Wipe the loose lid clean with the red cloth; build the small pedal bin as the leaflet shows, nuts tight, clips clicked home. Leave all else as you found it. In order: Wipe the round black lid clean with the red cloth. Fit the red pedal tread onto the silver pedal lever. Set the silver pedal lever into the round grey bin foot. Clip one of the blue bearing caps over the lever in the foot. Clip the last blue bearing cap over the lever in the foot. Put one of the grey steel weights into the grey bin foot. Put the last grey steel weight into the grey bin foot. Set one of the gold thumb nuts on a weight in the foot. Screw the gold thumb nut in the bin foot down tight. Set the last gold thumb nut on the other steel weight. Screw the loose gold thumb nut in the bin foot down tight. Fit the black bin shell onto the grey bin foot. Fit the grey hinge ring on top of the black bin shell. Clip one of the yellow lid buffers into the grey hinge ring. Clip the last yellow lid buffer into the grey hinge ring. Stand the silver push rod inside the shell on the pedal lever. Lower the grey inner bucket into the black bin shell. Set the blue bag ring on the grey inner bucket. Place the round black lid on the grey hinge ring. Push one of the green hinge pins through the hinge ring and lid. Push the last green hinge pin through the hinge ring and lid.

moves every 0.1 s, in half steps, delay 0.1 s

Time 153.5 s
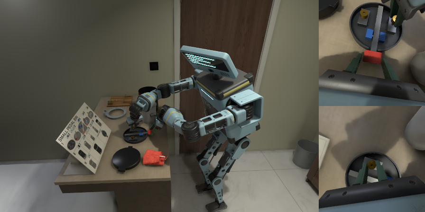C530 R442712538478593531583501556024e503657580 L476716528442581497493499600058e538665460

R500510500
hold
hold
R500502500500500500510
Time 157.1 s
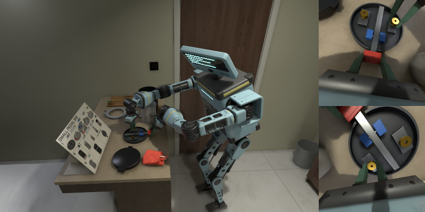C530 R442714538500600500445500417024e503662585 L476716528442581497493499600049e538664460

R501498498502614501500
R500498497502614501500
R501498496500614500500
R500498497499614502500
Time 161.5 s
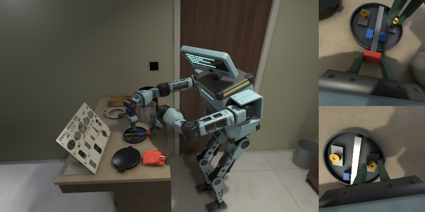C530 R442714537500600500451500587029e502657586 L476716528442581497493499600049e538664460

R501500498500558500500
R501500498500596500500
R501500498500614500500
R500500500500618500500
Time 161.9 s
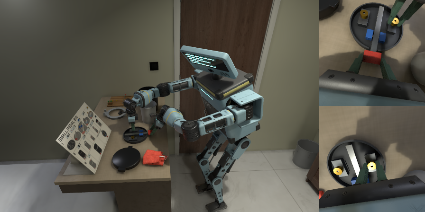C530 R442714537500600501500499600022e502657586 L476716528442581497493499600049e538664460

R500500500500618500500
R500500500500618500500
R500500500500618500500e501510498
R500500500502618501500
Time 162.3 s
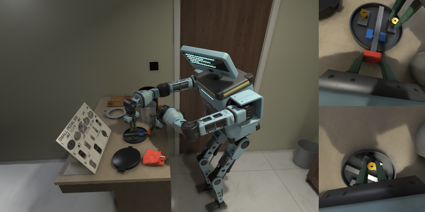C530 R442714537500600500577500563022e502658585 L476716528442581497493499600049e538664460

R500500500502618501500
R500500500502618501500
R500500500502618501500
R500500500502618501500
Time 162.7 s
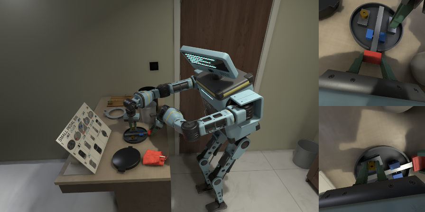C530 R442715537500600501595500469022e502659585 L476716528442581497493499600049e538664460

R500500500502618501500
R500500500502618501500
R500500500502618501500
R500500500502618501500
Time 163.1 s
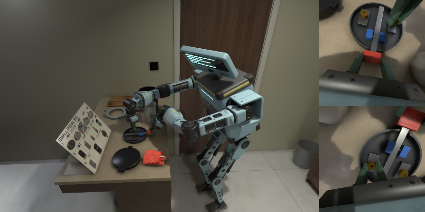C530 R442715537500600500546500411022e503660584 L476716528442581497493499600049e538664460

R501500498502618501500
R501500498502618501500
R501500498502618501500
R501498498502618501500
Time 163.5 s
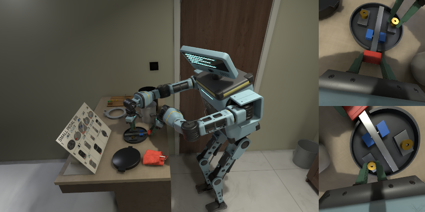C530 R442715537500600500461500408022e503661585 L476716528442581497493499600049e538664460

R501498498502618501500e504510495
R501498498500618500500
R501498498500618500500
R501498498500618500500
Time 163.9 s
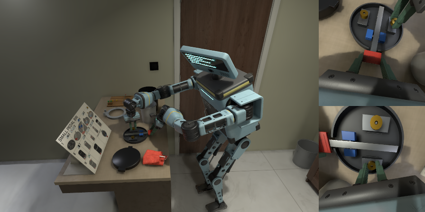C530 R442715538500600501401500483022e503663584 L476716528442581497493499600049e538664460

R501498498500618500500
R501498498500610500500
R501498498500570500500
hold
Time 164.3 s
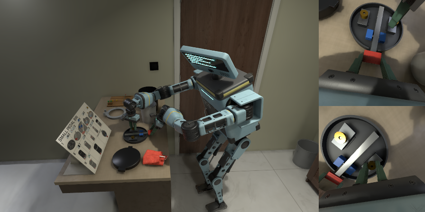C530 R442715537500600500414500551022e503663584 L476716528442581497493499600049e538664460

R500498500500504500500
hold
R500498500502500501510
R500498500502494501509
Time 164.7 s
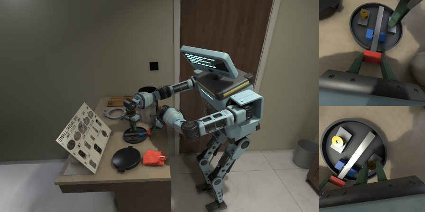C530 R442715537500600500417500556022e503664584 L476716528442581497493499600049e538664460

R500500500500482500500
R500502500498442499500
R500502500500404500500
R499502502500386500500
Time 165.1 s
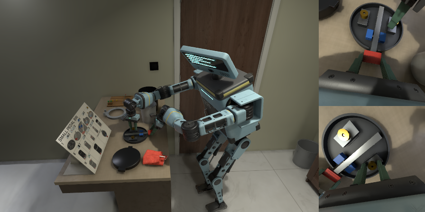C530 R442715537500600500404500528031e503663584 L476716528442581497493499600049e538664460

R500500500501382498500
R500500500500382500500
R501500498500382500500
R499500502500382500500
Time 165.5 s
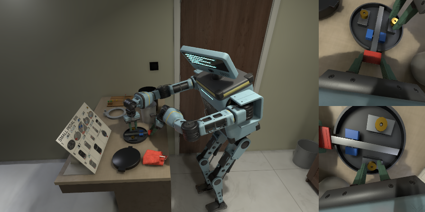C530 R442715537500600500418500443031e503662584 L476716528442581497493499600049e538664460

R499500502500384500500
R500500500500384500500
R500500500500382500500
R500500500501382498500
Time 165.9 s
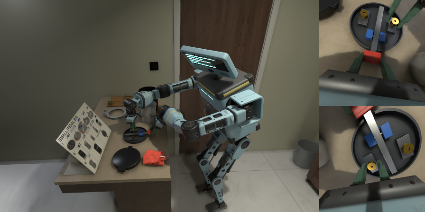C530 R442715537500600500491500400031e503661585 L476716528442581497493499600049e538664460

R500500500501382498500
R501500498498382499500
R500500500500382500500
R499500502500382500500
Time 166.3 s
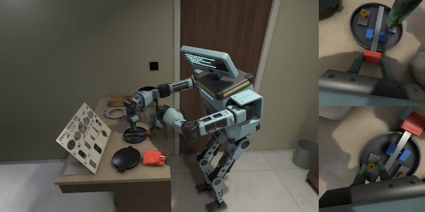C530 R442715537500600501572500430031e502660585 L476716528442581497493499600049e538664460

R500498500500382500500
R500500500500382500500
R500500500501382498500
R500500500501382498500
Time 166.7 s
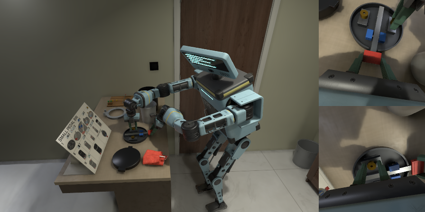C530 R442715537499600501599500512031e502659586 L476716528442581497493499600049e538664460

R500500500498382499500
R500500500498382499500e501504498
R500500500500382500500
R501500498501382498500
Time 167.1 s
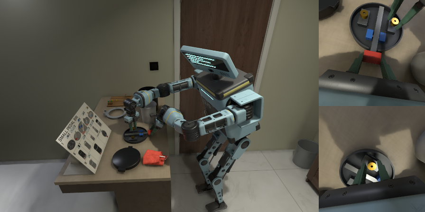C530 R442714537500600500554500584031e502658586 L476716528442581497493499600049e538664460

R500502500501382498500
R500500500500382500500
R500500500500390500500
R500498500500432500500
